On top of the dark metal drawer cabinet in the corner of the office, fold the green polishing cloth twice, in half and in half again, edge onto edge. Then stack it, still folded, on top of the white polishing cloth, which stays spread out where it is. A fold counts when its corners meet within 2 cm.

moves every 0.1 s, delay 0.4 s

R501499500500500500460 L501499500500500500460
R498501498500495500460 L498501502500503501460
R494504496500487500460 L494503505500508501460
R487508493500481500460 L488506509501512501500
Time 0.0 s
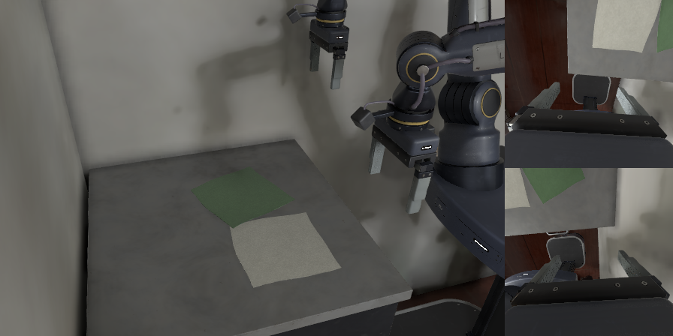C533 R544602502500600500471500596110e620533520 L561614404500600500471500596110e634534385

R480512490500480500466 L482508513501513502460
R475515487500480500500 L478510516501513502463
R474516486500480501500 L476511518501512502500
R473516486500480501500 L475511519501513502500
R473516486500480501500 L475511519500513502500
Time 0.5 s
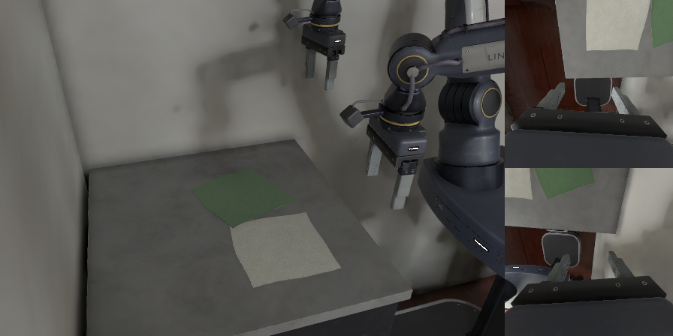C533 R539604500500600500452500588066e616533519 L557615407499600501483499599083e631535385

R473517486500480500500 L475511518500513502500
R473516486500480500500 L475511518501512502500
R473516486500481501500 L475511517501512503500
R474516486500481501500 L475511518501513503500
R473517486500480501500 L475512519501513502500
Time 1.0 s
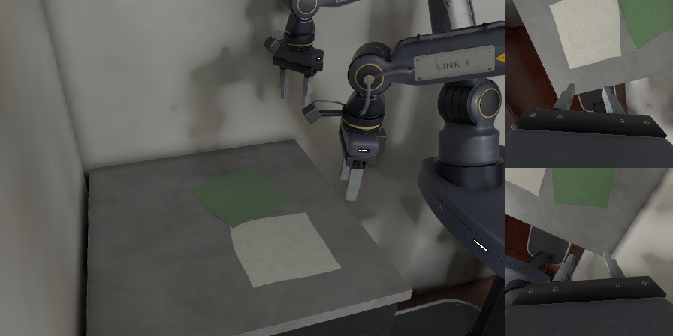C533 R525613493500600500424500565053e601536511 L543622416497600502507498600053e618540390

R472517486500480500500 L474512519501513502500
R472516486500480500500 L475511518501512502500
R473516485500480501500 L475511518501513502500
R473516486500480501500 L475511518500513503500
R474516486500480501500 L475512518500512503500
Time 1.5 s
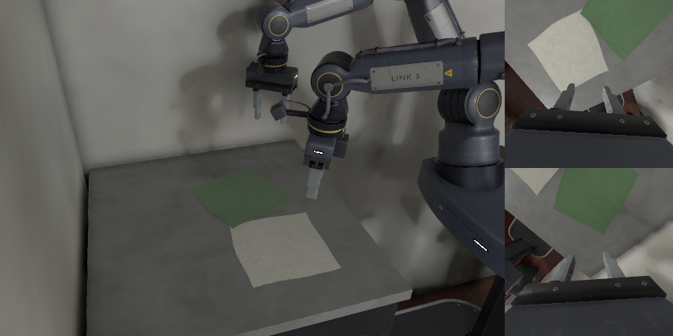C533 R510622486500600500406500533053e585543505 L529628426494600505530497595053e606550396

R474517486500480501500 L476512518501512502500
R475519486500480500500 L477514518501513502500
R478522486500481500500 L478517516501513502500
R481525485499480501500 L480521516501512502500
R487526488500480501500 L485523513501512502500
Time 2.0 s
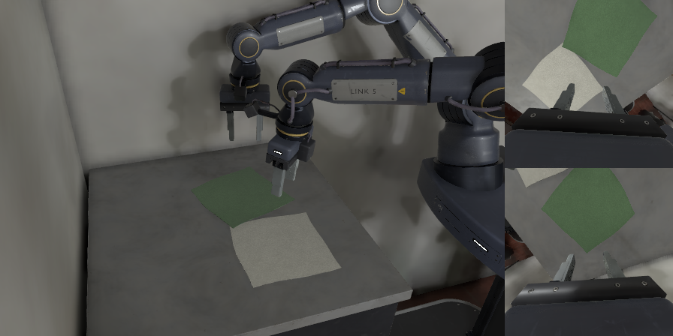C533 R495632479500600500400500497053e570555499 L515634436492599507551498586053e594563403

R493525490500480501500 L489523510501513503500
R499520493500481501500 L494518506501513503500
R502514495500480500500 L498513503500512502500
R503508497500485500500 L500507501500509502500
L501503500
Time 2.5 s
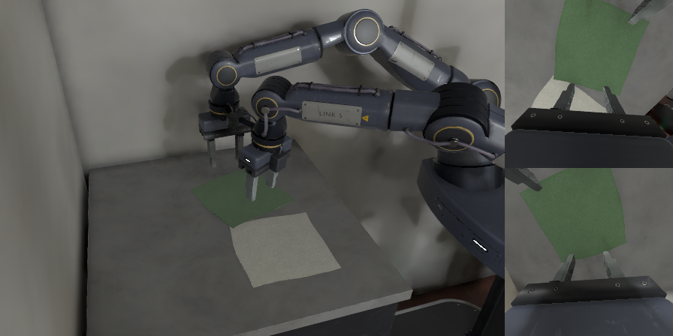C533 R484645472501600500408501461053e559571494 L504645444492599511570498572053e584582411

R502499500500499501500
hold
R501499500500500500500
hold
hold
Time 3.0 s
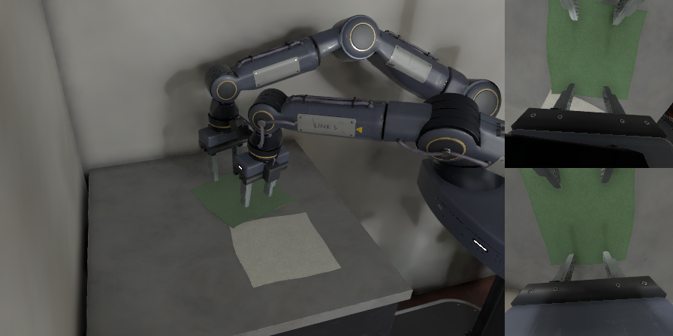C533 R484650470500600500420500440053e557574494 L503650446491599512580500560053e583587412

hold
hold
R502498499
R503498499 L503498498
R503498499
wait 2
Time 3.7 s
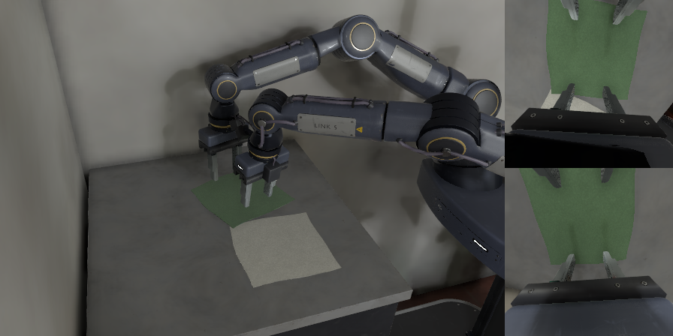C533 R484650470500600500420500440053e558574494 L503650446490599512580500560053e583587412

hold
R502500499 L502500500
R502502500 L502501500500501500500
R502504501 L502503500
R502505501500501500500 L502504500500501500500
R502505500 L503505500
R502505500 L503505500500501500500
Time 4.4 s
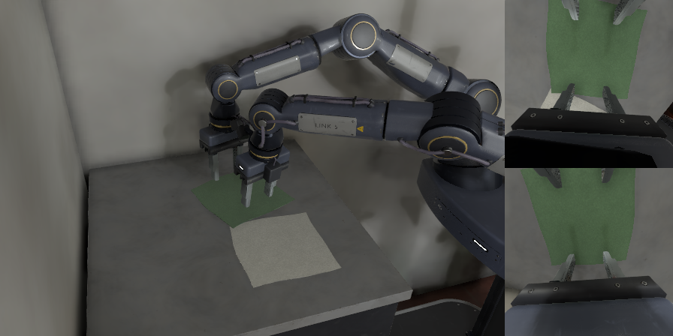C533 R485650470500600500420500440053e558573494 L503650445490599512580500560053e583586412

R502505501 L502504500
R502504501 L502505501
R501504500 L502505500
R501505499 L502505499
R501505499 L501505499
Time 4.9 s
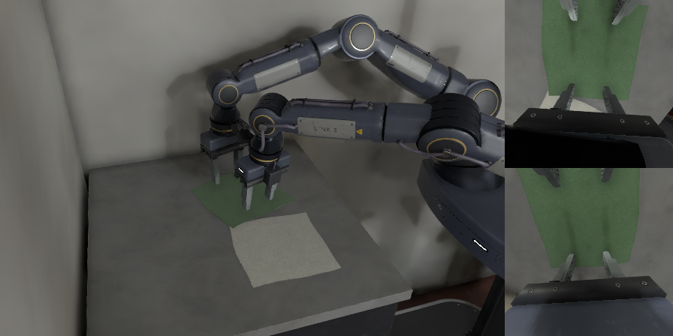C533 R485653471500600500419500441053e557574494 L503653446491599512581500559053e583587412

R502505500 L502505500
R502504500 L502505499
R502505499 L502505499
R501499499 L502499499
hold
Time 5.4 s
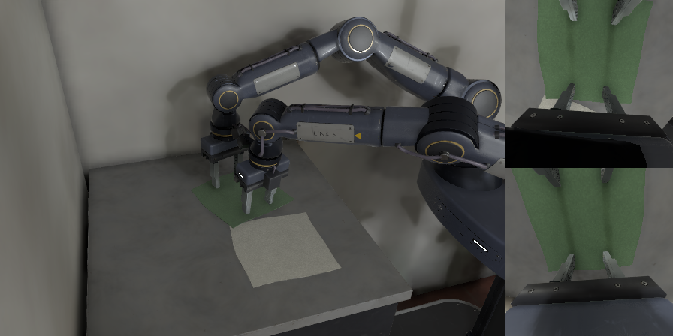C533 R485656471500600500419500441053e557575494 L503656446491599512581500559053e582588412

hold
R502499500
hold
hold
hold
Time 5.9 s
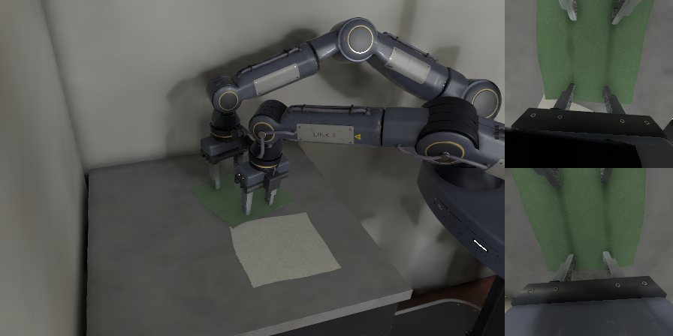C533 R485657471500600500419500441053e557575494 L503656446491599513581500559053e582588412

R501501500 L501501500
R501501499500501500490 L501502500501500500490
R502502499500501500490 L502502500501500500490
R502502500500500500490 L502503499500500500490
R501502500500500500490
R501503500500500500490 L501503500500500500490
R501503499500500500490 L501503500500500500490
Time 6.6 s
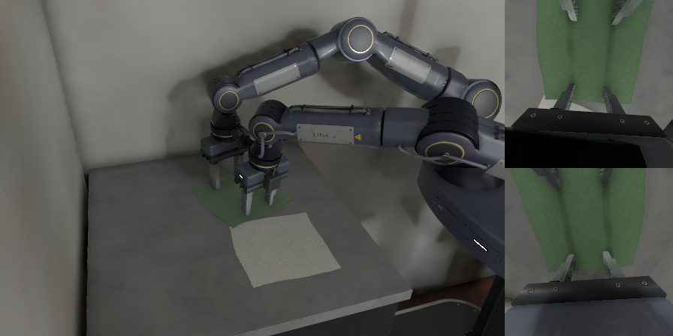C533 R485657471500600500419500441053e557575494 L503656446491599513581500559053e582588412

R501502499500500500490 L502503500500500500490
L502503499500500499490
R502503500500500500490 L502503499500500499490
R502503500500500500490 L501503499500501500490
R502502500500500500490 L502503500500501500491
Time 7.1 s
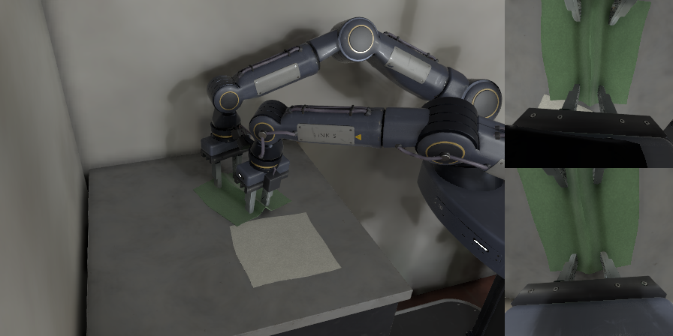C533 R485657471500600500419500441037e557575494 L503656446491599513581500559028e582588412

R501502500500499500490 L502503500500500500493
R501502500500499500490
L502503499500500500495
R502503499500500500493
R502503499500500500493
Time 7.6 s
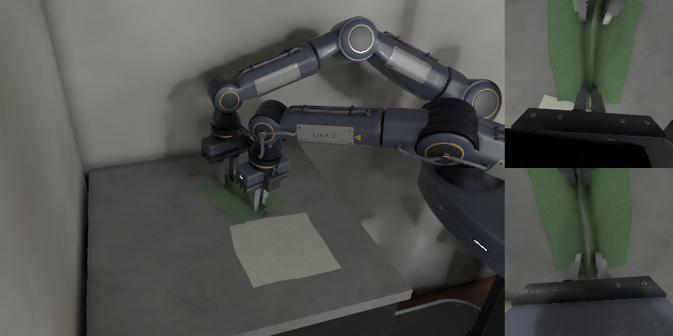C533 R485657471500600500419500442024e557575494 L503656446491599513581500558005e582589412

R501502499
hold
hold
hold
hold
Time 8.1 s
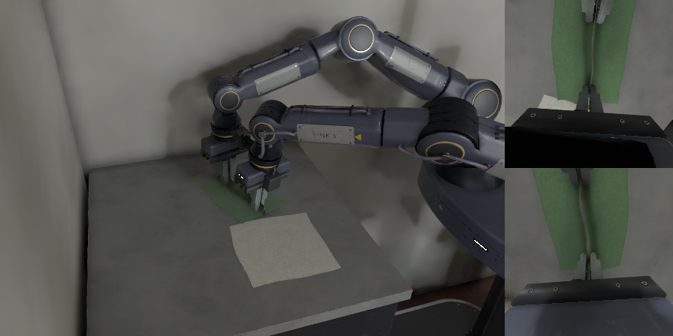C533 R485657471499600500419499441005e557575495 L503656446491599513581500559002e582588412

R502503499
hold
hold
R502502499 L502504499
hold
L502503499
hold
hold
R502503499
hold
hold
R502502499
hold
hold
hold
hold
R502503499
hold
hold
R502502499 L502504499
hold
hold
R501503499 L502503499
hold
hold
hold
R502502499
hold
L502504499
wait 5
R501499499500500500500
hold
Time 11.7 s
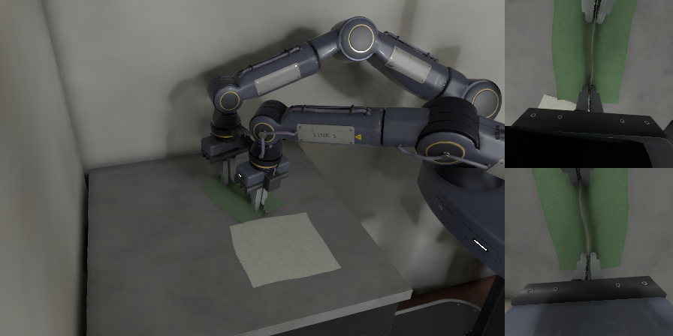C533 R485657471500600500419500441004e557575494 L503656446491599513581500559002e582588412

R501499499500500500495
hold
R501499500500500500505
hold
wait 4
R501500499500500500495
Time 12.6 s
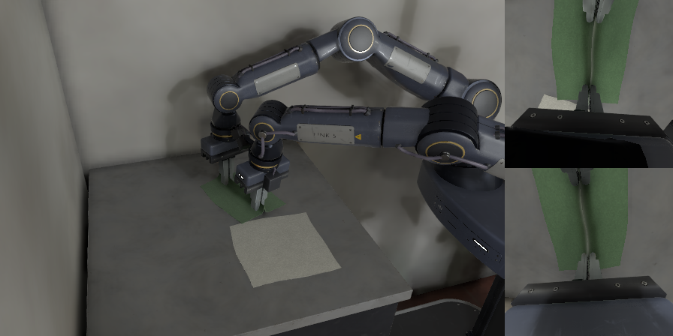C533 R485657471500600500419500441006e557575494 L503656446491599513581500559002e582588412

hold
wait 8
R502490500499500502500 L502494499498500502500
R504480501497500505500 L503483500496500504500
R508468504496503507500 L505469502496502506500
R514463507496507506500 L508462504496506506500
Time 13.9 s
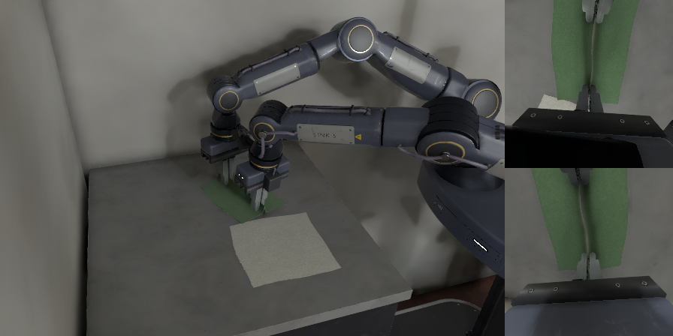C533 R485657471500600500419500441003e557575494 L503656446491599513581500559002e582588412

R520465511496511506500 L511464505496511506500
R526471515496514506500 L513471507496514506500
R530481517497516506500 L515481509497516507500
R530490517497516506500 L514490510497516507500
R523498512498512506500 L511498507498512506500
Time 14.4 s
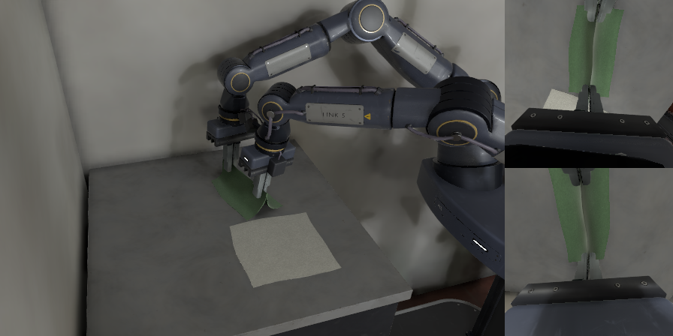C533 R488646473492600495417491445003e564564500 L505646447484598508583509555002e586578412

R515501508498508506500 L507501505498508506500
R507501503499503504500 L504501502499504504500
L502500500
hold
R501499499
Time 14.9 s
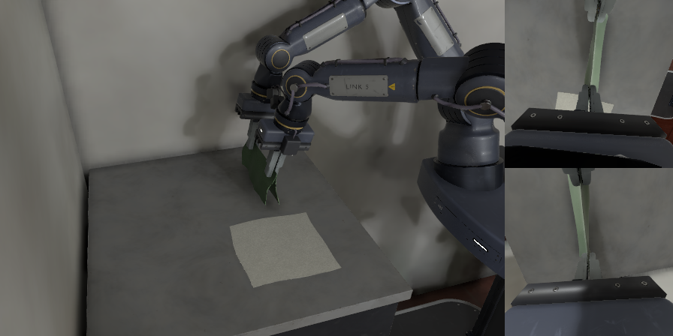C533 R501637481479597493408478469003e581547509 L511638452475596507592522531002e593565410

hold
hold
hold
hold
hold
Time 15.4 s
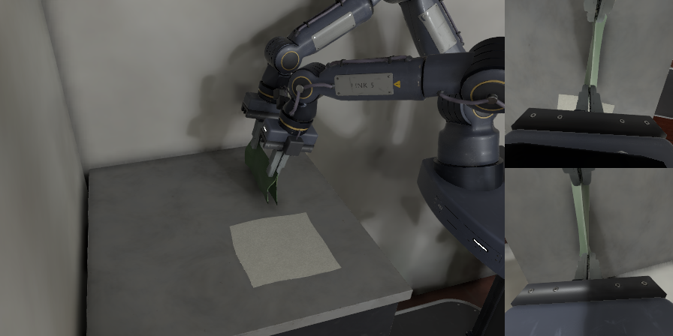C533 R503638482475597493408474472003e583545510 L511638452472596508593525528002e594563410

hold
R504502500498501505500 L504502501499500506500
R508505502497501509500 L508505502497499511500
R514508504497500511500 L515507503496500512500
R517510504497500512500 L518510504497500511500
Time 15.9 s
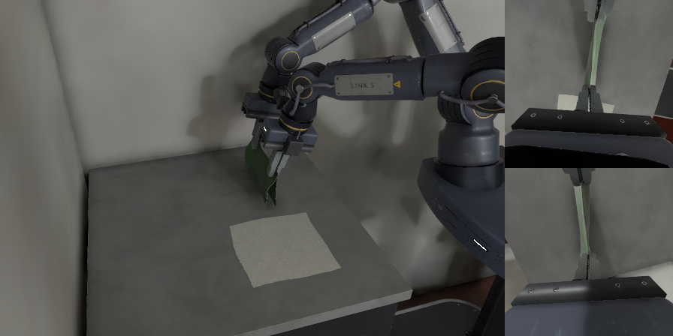C533 R503638482475597493408474472003e583545510 L511638452472596508593525528002e594563410

R520512505497500511500 L520512505497500510500
R523512506497500510500 L523512506497500510500
R524512506497500509500 L524511506497500510500
R524512505497500509500 L524512506497500509500
R522511505498500508500 L523512506497500508500
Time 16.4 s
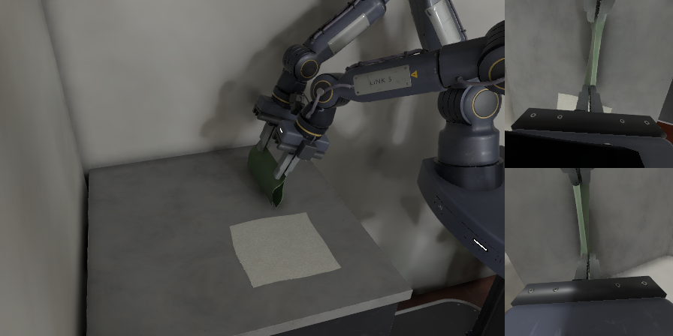C533 R507641483461591489412460474003e590542512 L516642454457590503587541527002e601555413

R522511505498500507500 L522512506498500507500
R520510505498500505500 L520510505498500506500
R519510504498500505500 L519510504498500505500
R515508504499500504500 L516508503499500504500
R512505503500500503500 L512506502499500503500
